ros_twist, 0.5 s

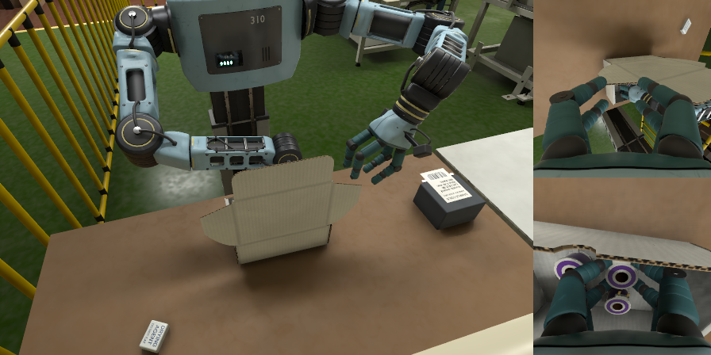R 373 30 25, 0 0 -100, -12 99 0, 17, tips 20 -16 129, 19 17 130, -19 20 130, -19 -20 130. L 477 165 246, 1 -47 -88, -3 -88 47, 40, tips 18 28 131, 19 -28 131, -19 -28 131, -19 28 131. Base. Camera 882 -137 696, -69 16 -70, 26 96 -3

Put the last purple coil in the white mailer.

right_twist: {linear: {x: 0.000, y: 0.000, z: 0.000}, angular: {x: 0.00, y: 0.00, z: 0.00}}
right_gripper: {position: 0.048}
right_thumb: {thumb_x: 0.000, thumb_y: -0.051, thumb_z: 0.008}
right_index: {index_x: -0.001, index_y: 0.060, index_z: 0.012}
right_middle: {middle_x: -0.001, middle_y: 0.063, middle_z: 0.013}
right_ring: {ring_x: -0.001, ring_y: -0.063, ring_z: 0.014}
left_twist: {linear: {x: 0.000, y: 0.000, z: 0.000}, angular: {x: 0.00, y: 0.00, z: 0.00}}
left_gripper: {position: 0.040}
left_thumb: {thumb_x: 0.000, thumb_y: 0.000, thumb_z: 0.000}
left_index: {index_x: 0.000, index_y: 0.000, index_z: 0.000}
left_middle: {middle_x: 0.000, middle_y: 0.000, middle_z: 0.000}
left_ring: {ring_x: 0.000, ring_y: 0.000, ring_z: 0.000}
cmd_vel: {linear: {x: 0.000, y: 0.000}, angular: {z: 0.000}}
